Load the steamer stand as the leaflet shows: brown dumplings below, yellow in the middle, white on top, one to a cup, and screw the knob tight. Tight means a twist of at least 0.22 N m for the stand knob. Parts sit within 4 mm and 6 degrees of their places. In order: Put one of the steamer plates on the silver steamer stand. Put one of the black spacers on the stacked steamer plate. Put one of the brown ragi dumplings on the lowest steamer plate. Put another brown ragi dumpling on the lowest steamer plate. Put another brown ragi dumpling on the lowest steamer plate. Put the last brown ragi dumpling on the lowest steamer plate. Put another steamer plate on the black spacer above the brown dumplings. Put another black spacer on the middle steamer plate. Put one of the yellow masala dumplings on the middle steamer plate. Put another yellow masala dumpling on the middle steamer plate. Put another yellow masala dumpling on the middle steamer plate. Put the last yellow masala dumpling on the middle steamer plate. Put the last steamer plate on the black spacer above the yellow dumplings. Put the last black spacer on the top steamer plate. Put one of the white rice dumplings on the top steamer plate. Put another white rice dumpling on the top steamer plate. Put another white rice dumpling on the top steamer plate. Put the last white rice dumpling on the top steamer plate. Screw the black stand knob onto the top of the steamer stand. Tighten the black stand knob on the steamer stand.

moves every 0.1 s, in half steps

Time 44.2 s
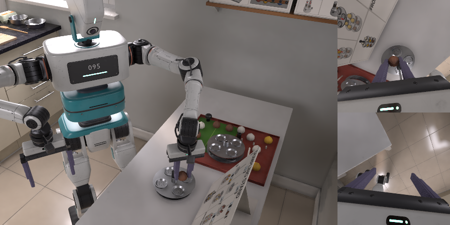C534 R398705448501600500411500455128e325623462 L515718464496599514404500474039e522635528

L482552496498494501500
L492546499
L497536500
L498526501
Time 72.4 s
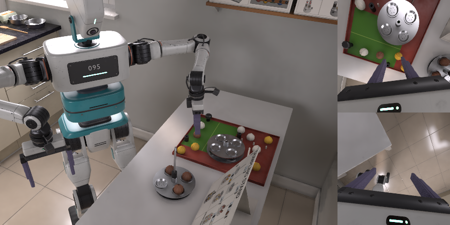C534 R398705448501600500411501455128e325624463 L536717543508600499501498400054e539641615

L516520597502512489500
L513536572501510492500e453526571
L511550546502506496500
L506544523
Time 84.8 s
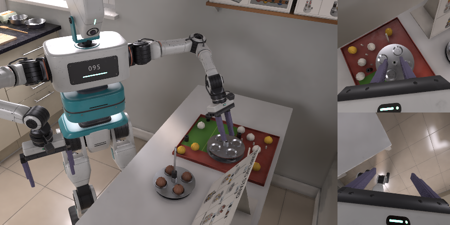C534 R398705448501600500411500455128e325624463 L571720530528591468426499433044e535643623

hold
L500500500
hold
hold
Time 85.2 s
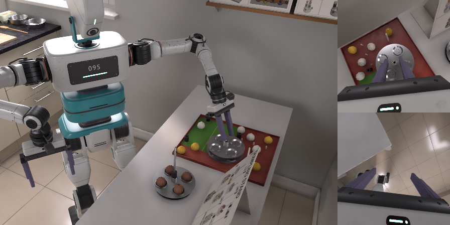C534 R398705448501600500411500455128e325624463 L571720530528591468426499433040e535643623

L500508497
L500518497
L502526499
L502528499500500500503
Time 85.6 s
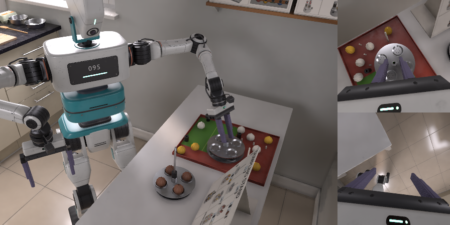C534 R398705448501600500411500455128e325624463 L571724529528591468426499433040e536643622

L502526499
L502522499
L500518500
L500516503500500500503
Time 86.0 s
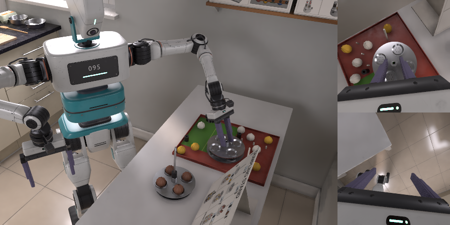C534 R398705448501600500411500455128e325624463 L571729529528591468426499433043e537643620

L501508502500500500495
hold
hold
L500500500500500500493
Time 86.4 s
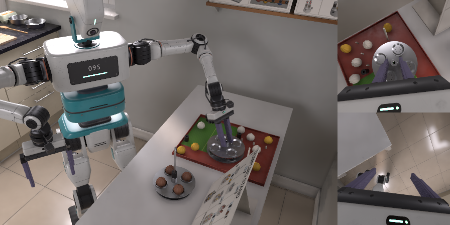C534 R398705448501600500411500455128e325624463 L571729529528591468426499433031e537643620

hold
L500500500500500500493
hold
L500500500500500500493
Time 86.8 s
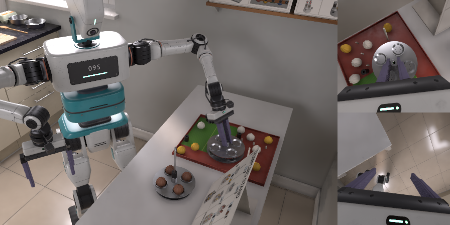C534 R398705448501600500411500455128e325624463 L571729529528591468426499433022e537643620

hold
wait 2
L500492500500500500493
L498482501
L499466498
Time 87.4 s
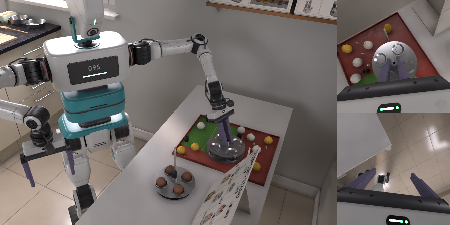C534 R398705448501600500411500455128e325624463 L571728529528591468426499433022e536643621

L499452498
L500442497e491508514
L499436498
L491428491
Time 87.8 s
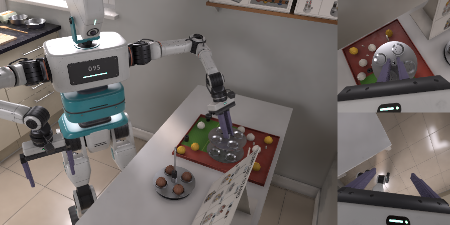C534 R398705448501600500411500455128e325624463 L571717529528591468426499433022e535644623

L481422484
L471424474
L463430465
L459434460
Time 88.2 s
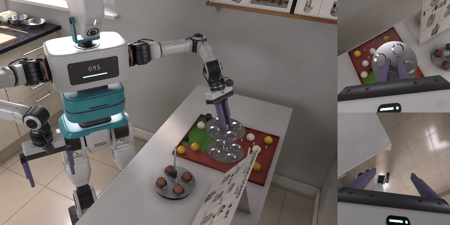C534 R398705448501600500411500455128e325624463 L565699524528591468426499433022e537642620

L455438461
L452440458
L448444456e518468450
L446452453
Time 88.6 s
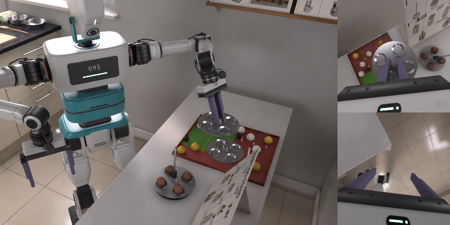C534 R398705448501600500411500455128e325624463 L556687516528591468426500433022e541637610

L442462451e515462442
L440472447500502500500
L439476443
L438488441e505462428
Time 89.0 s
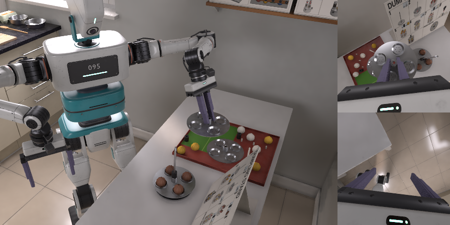C534 R398705449501600500411500455128e325623462 L542679503528591468425500434022e544629595

L437496440
L437498440499502498500
L436500442
L436500442498502501500
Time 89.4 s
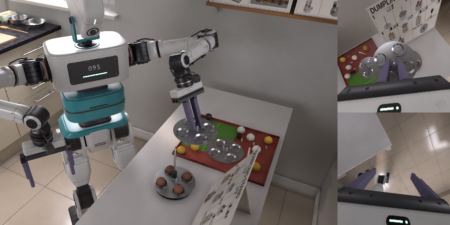C534 R398705448501600500411500455128e325624463 L529679492528591469425501434022e543622578

L436500442
L439500446498502501500e479476426
L442500451
L453508462
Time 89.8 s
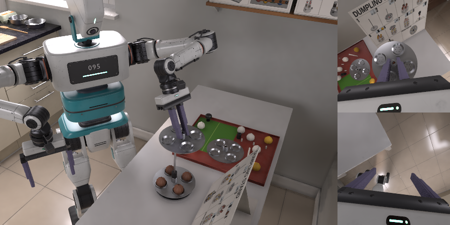C534 R398705448501600500411500455128e325623462 L516679479527591468424500435022e539617561

L468518473500502500500
L482520486
L494516495
L497510500
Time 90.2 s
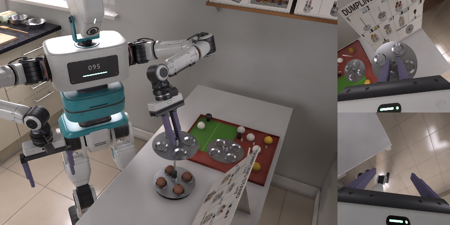C534 R398705448501600500411500455128e325624462 L510683474527591468424500435022e537618555

hold
hold
hold
L502500499
L503502498
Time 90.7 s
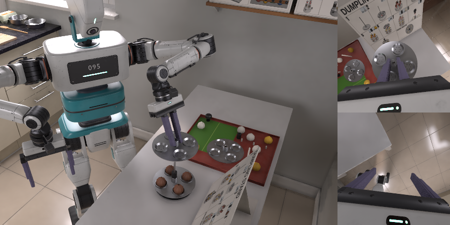C534 R398705448501600500411500455128e325624463 L510683474527591468424500435022e537618555

hold
L502502499
L502504499
L500506500
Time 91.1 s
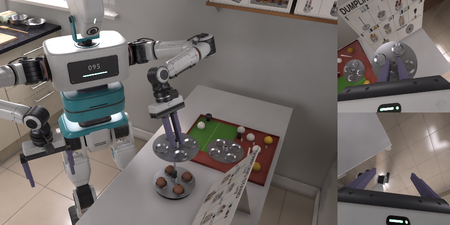C534 R398705448501600500411500455128e325624463 L510684473527591468424500435022e537619555

L500506500
L500508500
L500512500
L500518500
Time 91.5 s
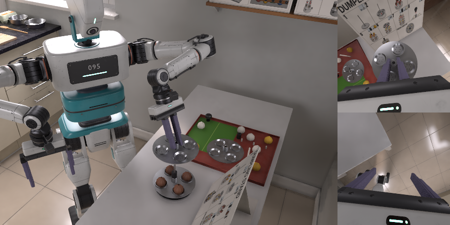C534 R398705448501600500411501455128e325624463 L510687474527591468424500435022e537619555

L502518499
L502518499
L502516499
L502516499
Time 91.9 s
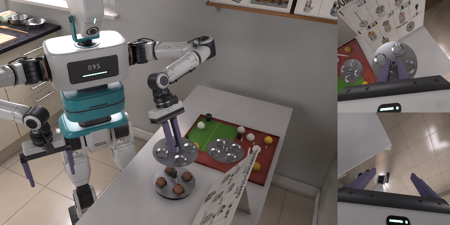C534 R398705449501600500411501455128e325624463 L510691474527591468424500435022e538621554

L500518497
L500516497
hold
L500502497
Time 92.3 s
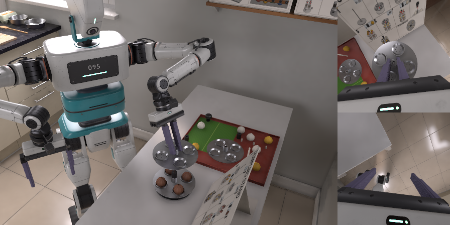C534 R398705449501600500411500455128e325624463 L510693474527591468424500435022e538623554

hold
hold
L502506499
L502514499
L502526499e499504498
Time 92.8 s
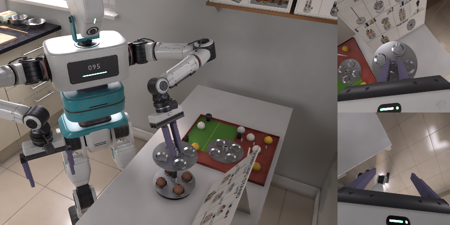C534 R398705449501600500411500455128e325624463 L510696474527591468424500435022e538624553

L502534499
L502536499
L500536500
L502538499
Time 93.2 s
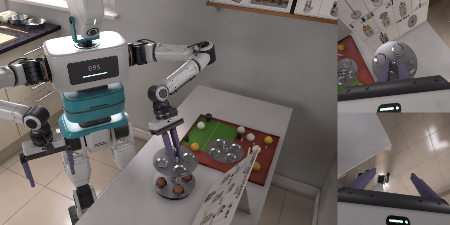C534 R398705448501600500411500455128e325624463 L510704474527591468424500435022e538626552

L502538499
L502536499
L502538499
L502536499
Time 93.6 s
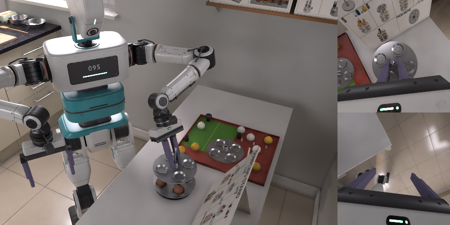C534 R398705448501600500411501455128e325624463 L510712474527591468424500435022e538631551

L502532499
L502522499
L502514499
L502508499
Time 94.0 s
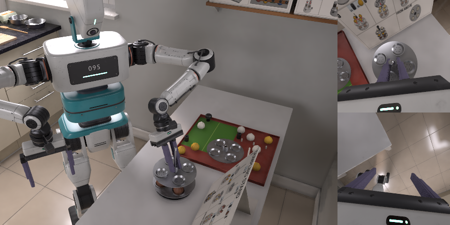C534 R398705448501600500411500455128e325624463 L510717474527591468424500435022e538633550

L502508499
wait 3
L500506500500500500514
hold
hold
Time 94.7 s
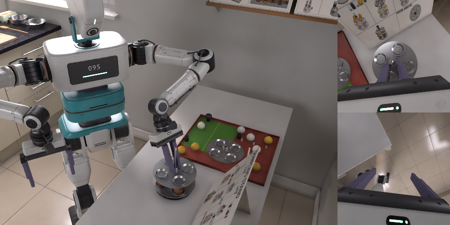C534 R398705449501600500411500455128e325624463 L510717474527591467424500435022e538634550

hold
hold
hold
hold
hold
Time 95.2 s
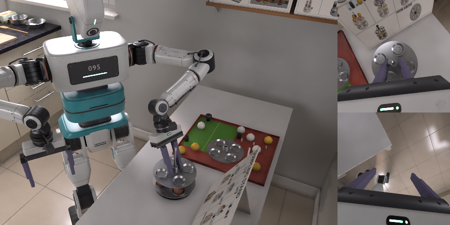C534 R398705448501600500411500455128e325624463 L510718474527591467424500435036e538634550

hold
L496492505e500488500
L491484511
L486472518
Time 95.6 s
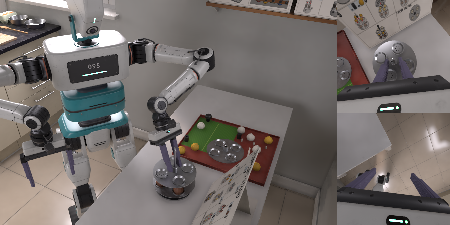C534 R398705449501600500411500455128e325623462 L509716475527591467424500435036e538632550

L483466524
L489456535500502500500
L502454550500506500503
L530462562500512500500
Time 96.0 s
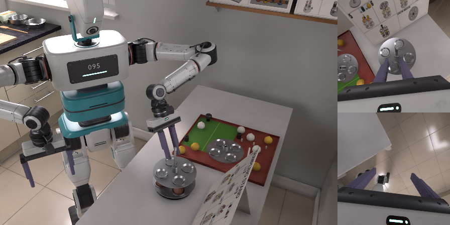C534 R398705448501600500411501455128e325623462 L508706484526590466421499438036e540628557

L555476569500516500500
L567484572501516502500
L569488571503516500503
L568492570502518499495
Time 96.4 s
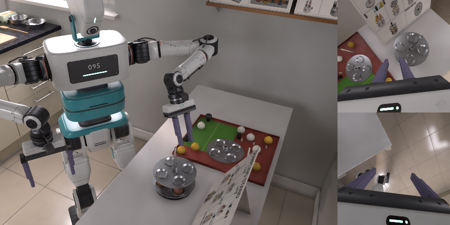C534 R398705448501600500411501455128e325623462 L522702500521591463414499449039e545631586

L569494568502518499500
L572498569500518500500
L575502567500518500500e464544615
L577506563502518499500
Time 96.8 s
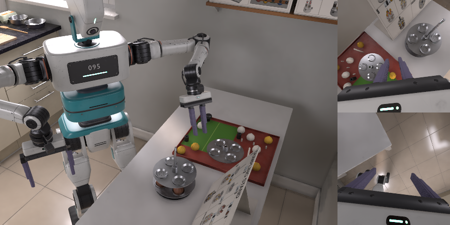C534 R398705449501600500411501455128e325624463 L538702515516590460408499461034e540639614

L577508558502518499500e461536575
L578514557502516499500
L578520557502516499500
L578522560502518499500e471522538
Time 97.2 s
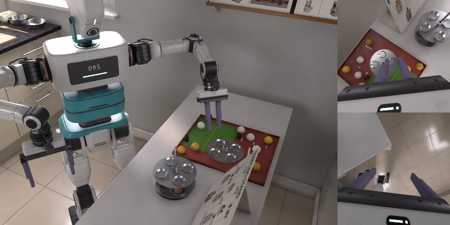C534 R398705448501600500411501455128e325624463 L553705526511591459404499472034e532646628

L578520557499518498500
L578522557499518498500
L579524559502516499500
L579524559502516499500e498506501
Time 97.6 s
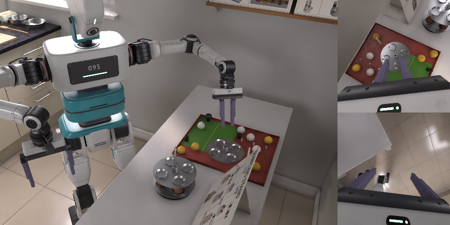C534 R398705448501600500411501455128e325624463 L570710539506590458401499485034e528648633

L581524560502518499500
L577528558502516499500
L569534554500514497500
L550544538500512497500
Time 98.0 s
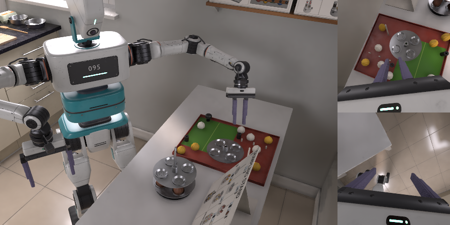C534 R398705448501600500411501455128e325624463 L588717553500590457400499498034e530648630

L530552521
L515544507502502499500
L504530502e503504493
L500514500
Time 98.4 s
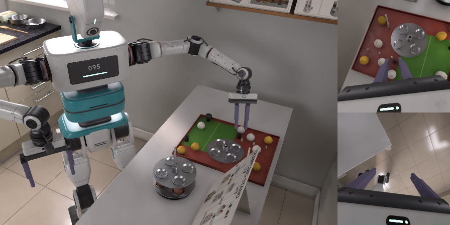C534 R398705448501600500411501455128e325624463 L591726554499591458400499500034e532647627

hold
hold
hold
L500508500
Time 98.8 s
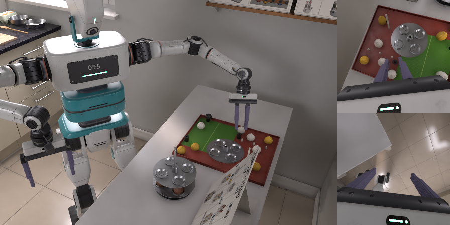C534 R398705448501600500411500455128e325624463 L591726554500591458400500500034e532647627

L500518500
L499528498e507488493
L498532497
L499530498
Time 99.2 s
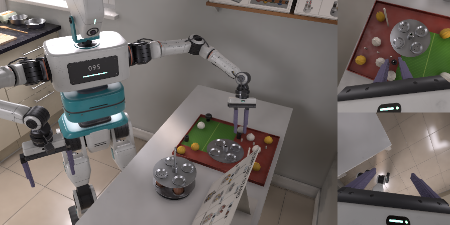C534 R398705448501600500411500455128e325624463 L590732554499591458400499500034e533646625

L499522498
L498520501e506490491
L500518500
L500518500
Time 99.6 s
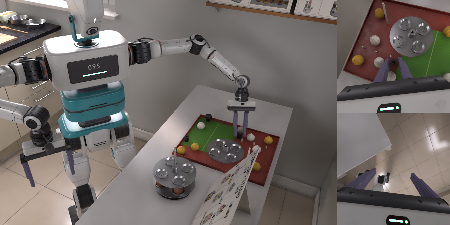C534 R398705448501600500411500455128e325623463 L590737554499591458400499500034e535644623

L497516500
L499508498
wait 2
L500500500500500500495
hold
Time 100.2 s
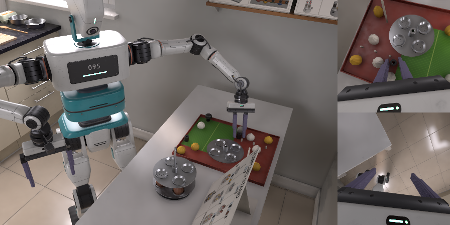C534 R398705448501600500411500455128e325623462 L590738554500591458400499500034e535644622

hold
hold
L500500500500500500495
hold
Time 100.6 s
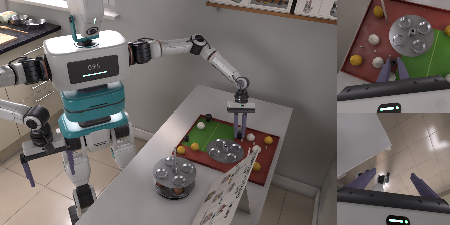C534 R398705448501600500411500455128e325623463 L590738554500591458400499500024e535644622

L500500500500500500495
hold
L500500500500500500495
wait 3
L500488500
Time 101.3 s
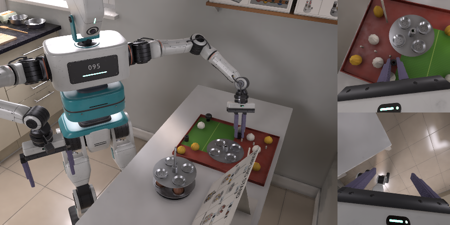C534 R398705448501600500411500455128e325623463 L590738554500591458400499500020e535644622

L500474500
L500456497
L498442494
L489426488500498500500
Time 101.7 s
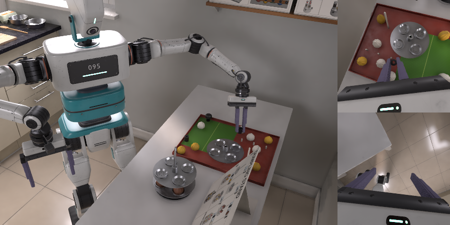C534 R398705448501600500411500455128e325623463 L590727553500591458400500500020e533644626

L478416479
L459420463498494501500
L445430448498492501500
L439436440500490500500
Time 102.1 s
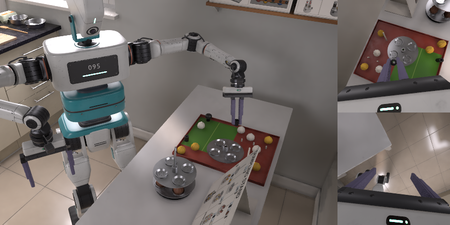C534 R398705448501600500411500455128e325623462 L580710544503590457400500494020e530645631

L438440438501490502500
L438440438500490503500
L438440438498492501500
L439442443498492501500
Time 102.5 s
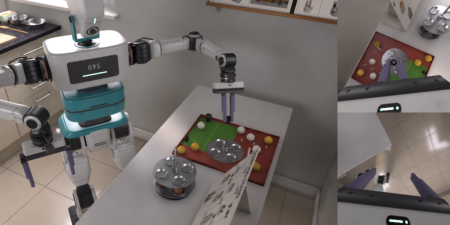C534 R398705448501600500411500455128e325623462 L567697531506591458401500487020e532643628

L439442443498490501500
L439444440501490502500
L437450437501490502500
L435458434498488501500
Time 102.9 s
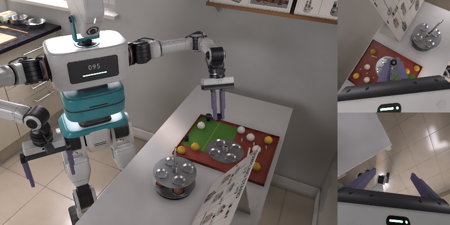C534 R398705448501600500411500455128e325623462 L553685517509591459402500479020e537640620

L434464432498488501500
L431472432500488500500
L429480428500488500500
L427488429498488501500
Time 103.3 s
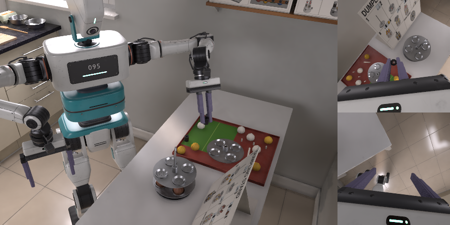C534 R398705448501600500411500455128e325623462 L538679502513591460405500470020e543635604

L427494429498488501500e513470409
L427500429500488500500
L427500427500488500500
L426502428498490501500
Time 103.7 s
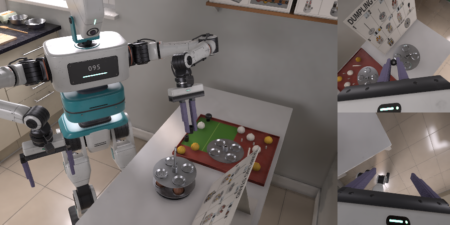C534 R398705448501600500411500455128e325624463 L522679486516591461408500461020e545628581

L428504431498490501500
L439512443498490501500
L453518455498492501500
L474522474
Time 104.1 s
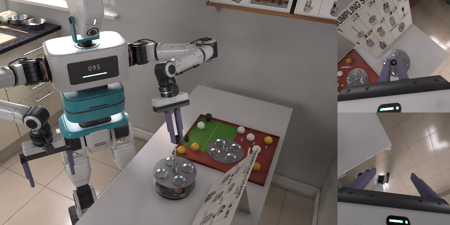C534 R398705448501600500411500455128e325624463 L509682474518591462411499455020e541626562

L491520491
L497512500
L500504500
hold
hold
